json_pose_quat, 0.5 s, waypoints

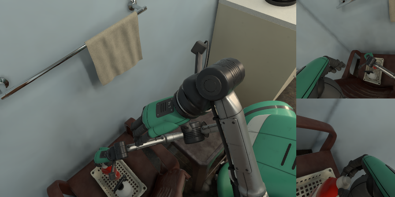R 838 -114 649, 10 0 -99, 99 -10 10, 21, tips 14 30 124, 23 66 125, 6 65 126, -10 43 56, -22 42 51. L 518 -43 1177, -4 0 -100, -100 0 4, 96, tips 15 12 123, 21 -106 124, 4 -106 125, -13 -107 122, -28 -104 102. Camera 495 170 1611, 12 -57 -81, -99 -4 -12
{"right": {"position": [0.838, -0.114, 0.649], "rotation": [0.034, 0.740, 0.671, 0.038], "gripper": 0.021, "thumb": [0.014, 0.030, 0.124], "index": [0.023, 0.066, 0.125], "middle": [0.006, 0.065, 0.126], "ring": [-0.010, 0.043, 0.056], "little": [-0.022, 0.042, 0.051]}, "left": {"position": [0.518, -0.043, 1.177], "rotation": [0.014, 0.707, -0.707, -0.013], "gripper": 0.096, "thumb": [0.015, 0.012, 0.123], "index": [0.021, -0.106, 0.124], "middle": [0.004, -0.106, 0.125], "ring": [-0.013, -0.107, 0.122], "little": [-0.028, -0.104, 0.102]}}

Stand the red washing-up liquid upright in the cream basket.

{"right": {"position": [0.837, -0.113, 0.643], "rotation": [0.036, 0.740, 0.671, 0.041], "gripper": 0.006, "thumb": [0.018, 0.064, 0.108], "index": [0.020, 0.044, 0.117], "middle": [0.006, 0.049, 0.119], "little": [-0.022, 0.041, 0.051]}, "left": {"position": [0.517, -0.043, 1.178]}}
